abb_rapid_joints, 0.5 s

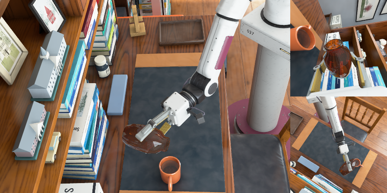R joints -9 57 91 10 -49 -100, 849 100 152, 99 3 -16, 16 9 98, 81. Camera 1201 670 1143, -36 -54 -76, -75 65 -10
MoveAbsJ [-9.2,56.8,90.8,9.5,-48.7,-99.7], vmax, fine, tool0;
g_MoveTo 81.0;

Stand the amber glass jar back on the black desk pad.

MoveAbsJ [-4.9,55.2,92.1,4.3,-41.4,-58.0], vmax, fine, tool0;
g_MoveTo 71.3;
